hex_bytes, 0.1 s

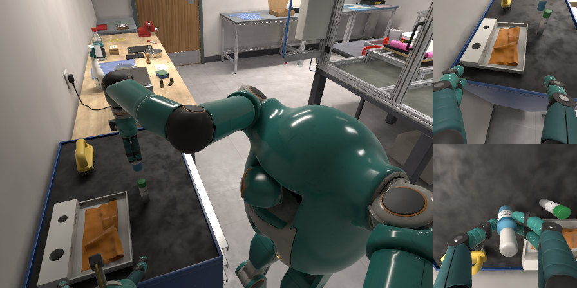R -265 511 636, 0 100 0, 34 0 -94, 20, tips 0 -18 144, 12 19 146, -12 20 146. L -224 514 252, -43 61 67, 88 11 46, 126, tips 0 75 145, 12 -74 146, -12 -74 147. Base. Camera 619, -1 60 80, 100 1 0

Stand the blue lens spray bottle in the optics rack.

78D8337BD800800800F3F800800800800800800800800800800800800800800800000800800800800800800800800800800800800
